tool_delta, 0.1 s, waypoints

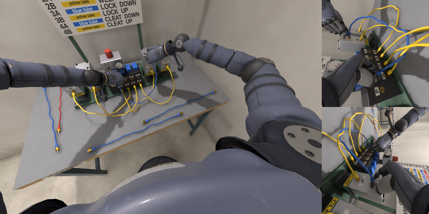R -60 394 568, -32 68 67, -90 0 -43, 0, tips 18 36 124, 16 57 125, 6 45 62, -10 43 56, -22 42 51. L -264 494 480, -25 84 47, -88 0 -47, 0, tips 15 -36 124, 17 -55 126, 7 -45 63, -10 -43 56, -22 -42 51. Base. Camera 602, 0 85 53, 100 0 0

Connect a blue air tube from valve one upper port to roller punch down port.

R495496499501499500499t500521492i504479491m500500500r500500500l501499500 L487502511500498499500t505465483i506534481m500500501r500500500l500500500 B500500500
